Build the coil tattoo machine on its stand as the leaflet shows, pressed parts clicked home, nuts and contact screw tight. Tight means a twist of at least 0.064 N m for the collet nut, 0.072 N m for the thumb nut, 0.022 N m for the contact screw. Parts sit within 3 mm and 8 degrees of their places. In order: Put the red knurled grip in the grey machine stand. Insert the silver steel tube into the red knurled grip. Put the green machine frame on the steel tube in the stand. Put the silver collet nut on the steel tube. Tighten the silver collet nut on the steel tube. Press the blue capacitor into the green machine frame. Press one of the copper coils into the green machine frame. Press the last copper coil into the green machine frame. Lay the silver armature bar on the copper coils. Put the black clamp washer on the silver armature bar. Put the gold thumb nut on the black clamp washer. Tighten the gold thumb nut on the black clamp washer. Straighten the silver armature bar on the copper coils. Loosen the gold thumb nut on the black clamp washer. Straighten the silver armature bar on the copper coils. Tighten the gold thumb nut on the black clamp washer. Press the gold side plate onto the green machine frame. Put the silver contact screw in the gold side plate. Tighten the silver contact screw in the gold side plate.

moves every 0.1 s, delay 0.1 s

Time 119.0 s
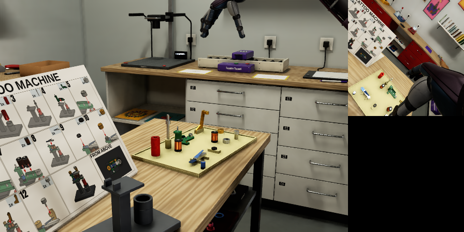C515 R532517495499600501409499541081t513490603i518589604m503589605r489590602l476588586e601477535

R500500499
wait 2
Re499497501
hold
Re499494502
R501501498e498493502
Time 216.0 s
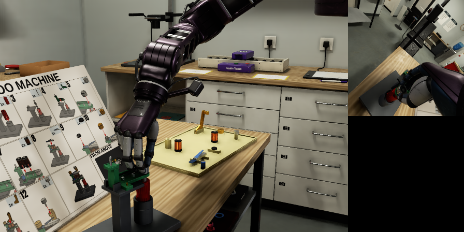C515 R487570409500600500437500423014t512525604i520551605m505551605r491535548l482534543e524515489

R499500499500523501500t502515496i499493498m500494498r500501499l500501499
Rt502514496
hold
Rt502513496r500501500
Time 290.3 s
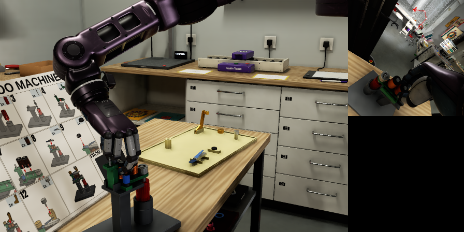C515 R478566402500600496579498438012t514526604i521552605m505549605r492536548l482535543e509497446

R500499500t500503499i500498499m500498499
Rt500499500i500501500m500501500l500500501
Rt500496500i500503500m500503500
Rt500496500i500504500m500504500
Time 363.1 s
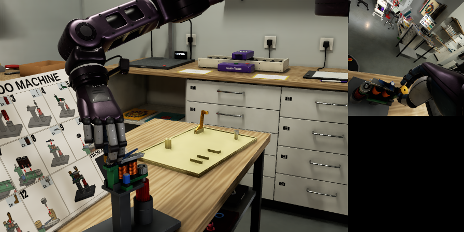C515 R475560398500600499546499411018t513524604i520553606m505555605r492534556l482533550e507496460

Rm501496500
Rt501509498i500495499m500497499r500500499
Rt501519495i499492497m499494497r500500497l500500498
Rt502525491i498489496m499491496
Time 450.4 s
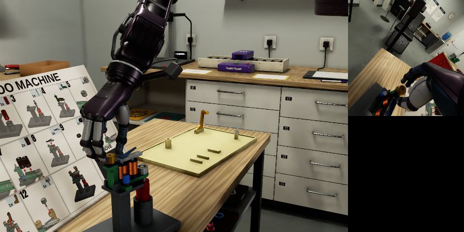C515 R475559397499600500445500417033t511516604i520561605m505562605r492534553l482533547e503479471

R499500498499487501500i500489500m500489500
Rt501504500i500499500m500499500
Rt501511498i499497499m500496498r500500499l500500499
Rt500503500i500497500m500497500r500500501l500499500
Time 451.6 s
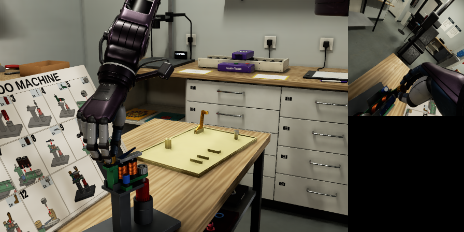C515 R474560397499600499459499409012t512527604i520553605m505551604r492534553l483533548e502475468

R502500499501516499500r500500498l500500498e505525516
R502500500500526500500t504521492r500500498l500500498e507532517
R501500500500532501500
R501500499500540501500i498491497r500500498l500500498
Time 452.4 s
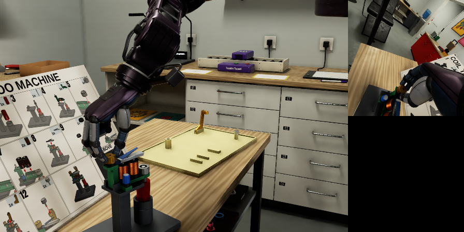C515 R474560397499600500409499458010t508528604i520551605m504550604r492534549l482533544e506493471

Rt510511497i499495498l500501499
Ri498494498r500501499
Rt504506499i499497499m500498499
Rt498501500i500499500m499500500r500500501l500499501
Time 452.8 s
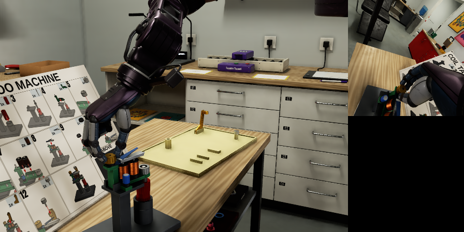C515 R474560397499600500409499459012t510526604i520552605m505550604r492535547l482534543e506493471

Rt498499500i500502500m499502500r500499501
Rt499497499i500504500m499504500
Rt501496500i500505500m500504500
Ri500503500
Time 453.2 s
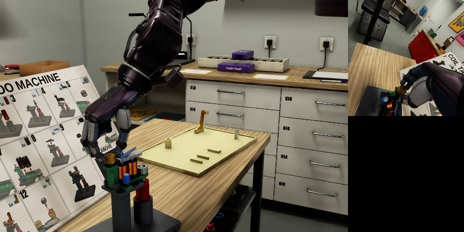C515 R474560397499600500409499459018t508524604i520555605m504554605r492534548l482533544e506493471

Rt502497500m500503500r500500502l500500501
Rt503498500i500501500m500503500r500499503l500500503
Rt503499500m501503500r500499503
Rr500498503
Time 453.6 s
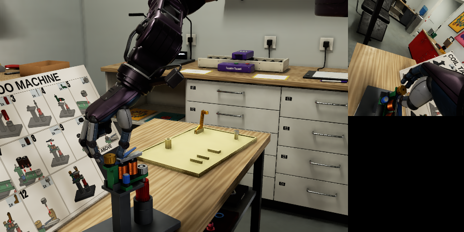C515 R474560397499600500409499459024t511521604i520557605m505557605r492534551l482533546e506493471

Rt502500500r500500502l500500501
Rr500500502l500500501
Rr500501503l501500503
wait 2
Rm500500501l500500501
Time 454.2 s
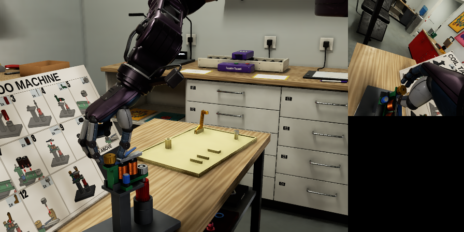C515 R474560397499600500409499459024t513521604i520558605m506558606r492534555l482533550e506493471

R501500499
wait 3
R501489499e497490501
R500477500e495483503
R500472500e495482504
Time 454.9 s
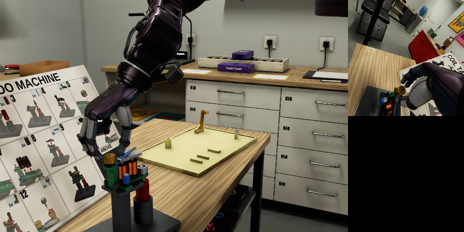C515 R474555397499600500409499459024t513521604i520558605m506558606r492534555l482533550e505490471

R500476500e496486504
R500485500e498491502
hold
hold
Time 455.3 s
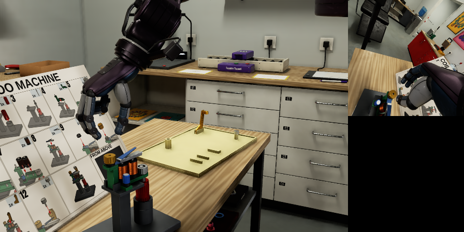C515 R474549397499600500409499459024t513521604i520558605m506558606r492534555l482533550e504486472

hold
hold
B496501500
B484502498
B469504497
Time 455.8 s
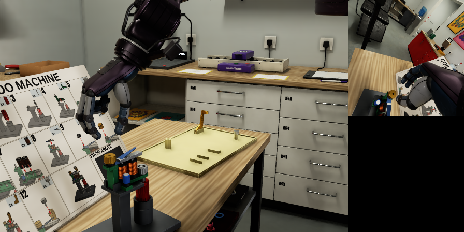C515 R474550397499600500409500459024t513521604i520558605m506558606r492534555l482533550e507486472

B456506495
B449507495
R504498498 B448507495
B454506495
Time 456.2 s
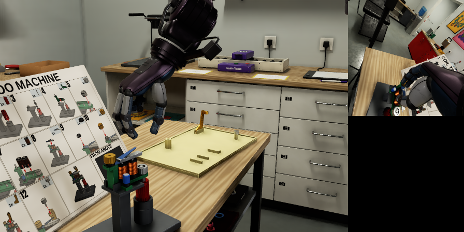C515 R495549397499600500408499460024t513521604i520558605m506558606r492534555l482533550e529486472

B466505496
B482503498
hold
hold
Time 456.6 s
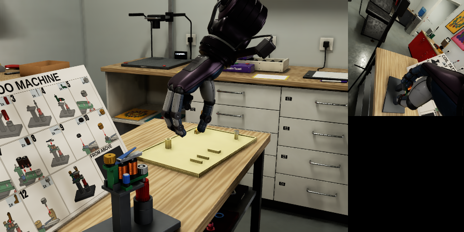C515 R508548397498600500408499461024t513521604i520558605m506558606r492534555l482533550e539486471

hold
hold
hold
R505498511500502500500t500493501i499507501m500507500
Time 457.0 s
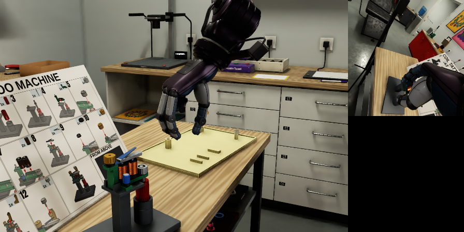C515 R506549397499600500408499461024t513521604i520558605m506558606r492534555l482533550e539486472

R504499525500504500500
R506501539500506501500i500506500
R508503548500509501500e511500540
R509505553500511501500e514500542
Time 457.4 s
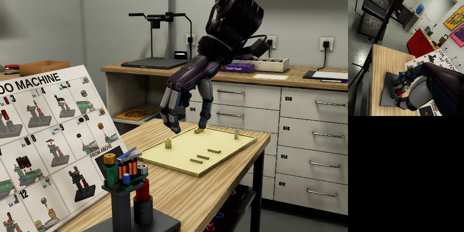C515 R508549408498600500406498467037t512515605i520564606m506565606r492534555l482533550e542486484

R509506553500511500500e518500542
R510508554500511500500e521501542
R511509555500511501500
R511509554501511501500
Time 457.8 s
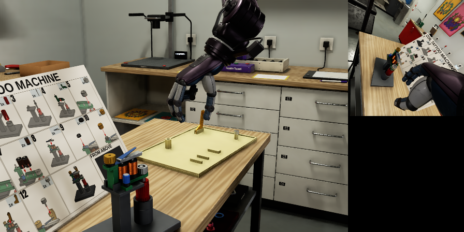C515 R511552431497600500402498482038t512514605i520565605m506565606r492534555l482533550e550487501

R511507552501510500500
R510507552501511500500e528496534
R510508551500511501500e529494532
R508509552500511501500
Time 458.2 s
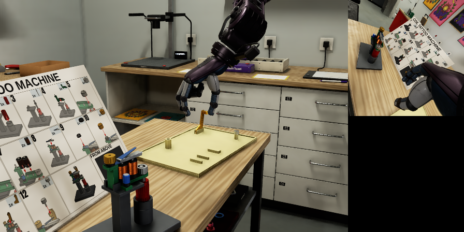C515 R515555453497600501400497497038t512514605i520565605m506565606r492534555l482533550e562486515

R508510553501511501500
R507510553501511500500
R507509553501511501500
R508509554500511501500
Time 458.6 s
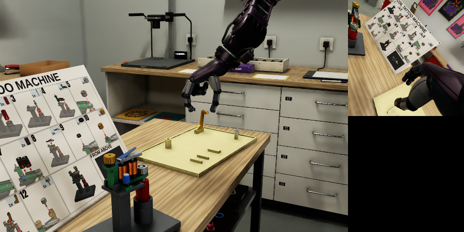C515 R518559475496600502401496513038t512514605i520565605m506565606r492534555l482533550e575484525

R508509554500511501500e528490517
R506509553501511501500
R505508550501511500500
R507509551501511500500
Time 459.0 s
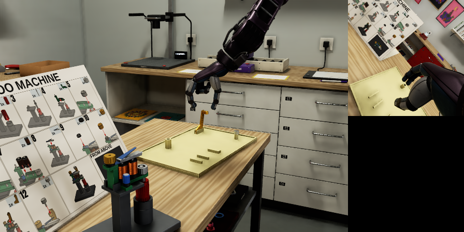C515 R521563497495600503404494528038t512514605i520565605m506565606r492534555l482533550e585481531

R508509551500510501500
R509509552500510501500
R509509552501511501500
R509510552501511501500
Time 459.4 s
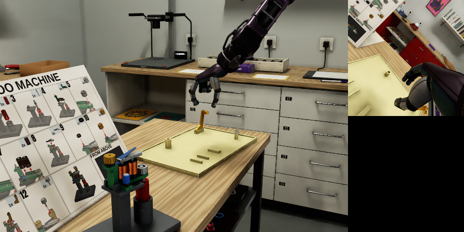C515 R524567518495600503409494541038t512514605i520565605m506565606r492534555l482533550e593479534

R508511552501511501500
R507512551501511500500
R507511547501510500500
R505509537501507500500e496502499
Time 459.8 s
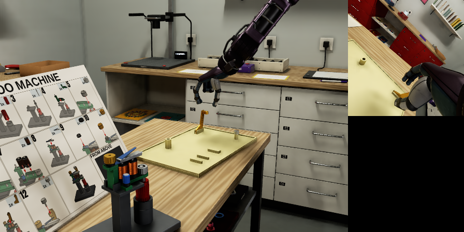C515 R528572540495600505417493555038t512514605i520565605m506565606r492534555l482533550e595480534

R504507526501504500500
R501504513
hold
hold
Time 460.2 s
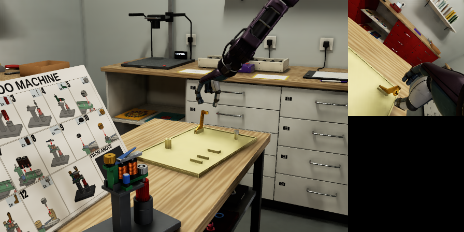C515 R529575549495600506420493559038t512514605i520565605m506565606r492534555l482533550e594480534

R500499499
hold
R499502499
R496506500500499500500
R495510500500498500500
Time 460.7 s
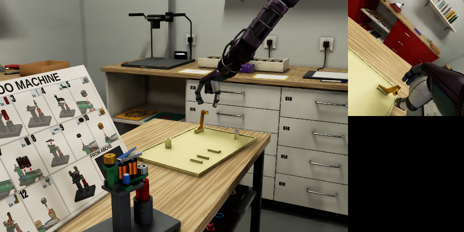C515 R529575550495600506420492559038t512514605i520565605m506565606r492534555l482533550e593481534

R496513500
R498513500
R499510500
R501506499
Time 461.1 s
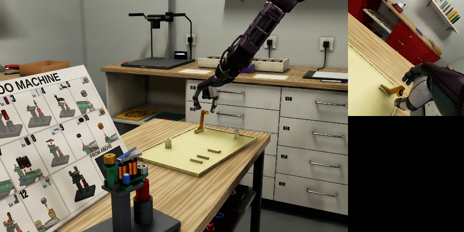C515 R527581550495600506419493558038t512514605i520565605m506565606r492534555l482533550e590485532

R501502499
hold
hold
Rt500508499i500495500m500494499
hold
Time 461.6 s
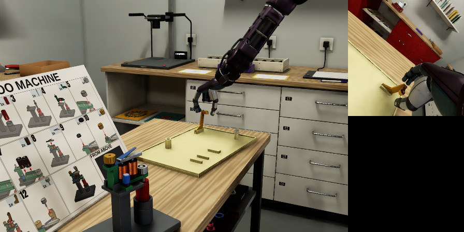C515 R527582550495600506419492558038t512514605i520565605m506565606r492534555l482533550e590486532

Rt500507500i500495500m500494500
Rt500504500i500495500m500495500
Rt500503500i500495500m500496500
Rt500504500i500495500m500495500
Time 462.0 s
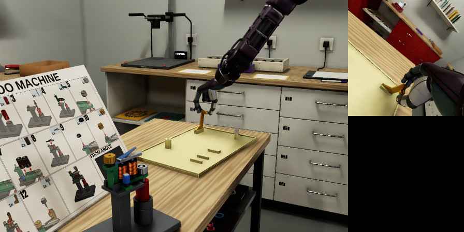C515 R527582550495600506419492558023t513522605i520558605m506558605r492534555l482533550e590486532

Rt500501500i500495500m500495500
Ri499499500m500499500
Rt501506498i499498499m500499499r500500499l500500499
Rt501509498r500500497l500500498
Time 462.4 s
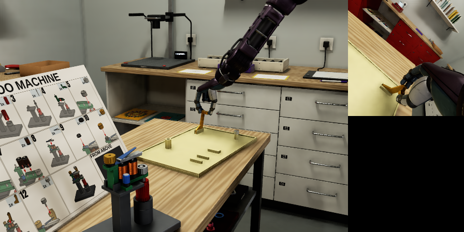C515 R527582550495600506419492558021t512522605i520555606m506555606r492534555l482533550e590485532

R500498499t501509498i500496499m500497499
R500494499m499496499l500500498
R501491500t500506498r500500498l500500498
R501489500m500495498r500500498
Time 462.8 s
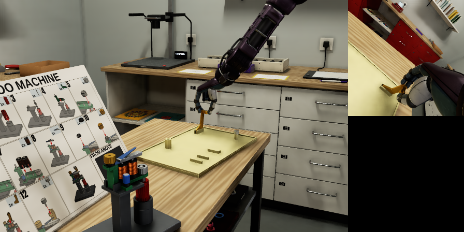C515 R527581550495600506419493558019t513524604i520555605m505556605r492534553l482533548e590484532

R500487499t500505499m500496499r500500498l500500498
R499484498t500505499i499498499m500497499r499501498l500501498
R499486499l500501499
Rt500507499i499498500
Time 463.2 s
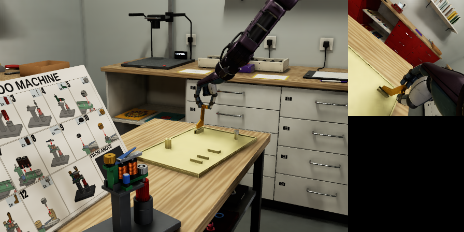C515 R527575550495600506419492558019t513523604i520555605m505555605r492534550l482534545e593481534

Ri500497500m500497499
R500499499l500500499
Rt500507498i500496499m500496499r500501499
R500497498i499496499
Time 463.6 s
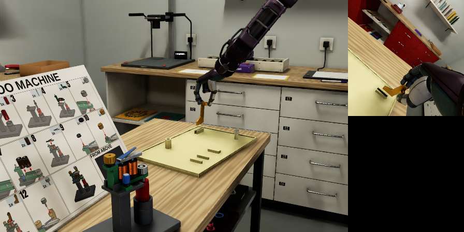C515 R527574550495600506419493558019t513524605i520555606m505555605r491534550l482534545e593481534

R499489493
R497481488
R497481486
R497485485499500500500
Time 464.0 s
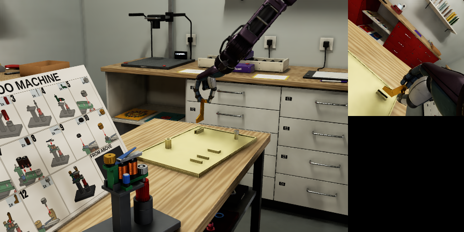C515 R526570547495600506419492558019t513524604i520555606m505555606r491535549l482534544e595478535

R494485477
R490483467499500501500
R487482458499501501500
R486482453e486498496
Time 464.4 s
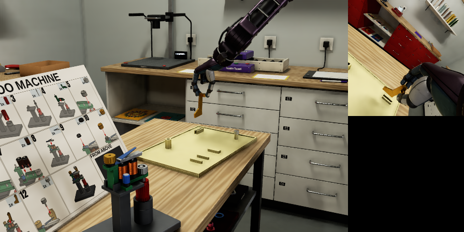C515 R523563537494600505419492558019t513524604i520555606m505555606r491535549l482534544e595477535

R484483450499501500500
R484484449
R485486447499501500500
R486488447
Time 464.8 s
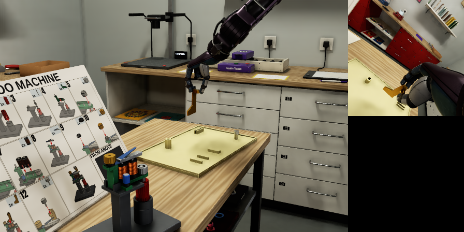C515 R516557517494600504420493559018t513524604i520555606m505555606r491535549l482534544e586478532

R486489447499500500500e470506486
R485489447499500501500e467505483
R484489448499501501500e466505480
R483490448499501500500e465506476
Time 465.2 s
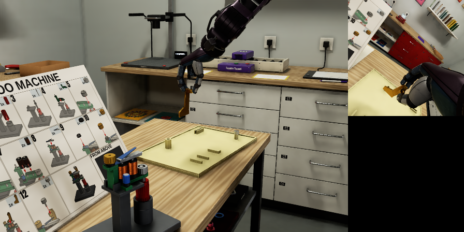C515 R510552496493600503420493560018t513524604i520555606m505555605r491535549l482534544e573480525

R483492447498501500500e464506472
R484495446e462499468
R484494446e460491463
R484493445499501501500e460485458
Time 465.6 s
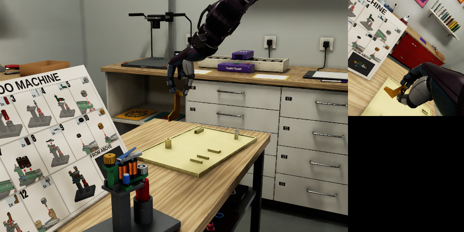C515 R503550475493600501421494561017t513524604i520554605m505555605r491535549l482534544e557480512

R484494446e463485454
R483495446t499506499i500498499m500496498e466485449
R484495446499500500500e470482446
R485495446499501500500e475482444
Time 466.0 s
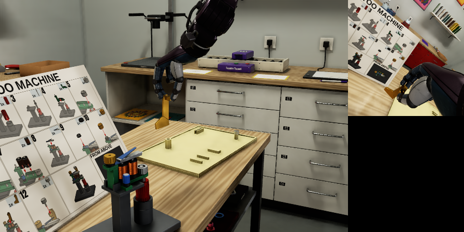C515 R495548453492600500422494562017t513524604i520553605m505555605r491535549l482534544e542473492

R485495446499501501500e481491445
R484496445499501501500e487501448
R484499446e492509450
R485503448499500500500e496513450
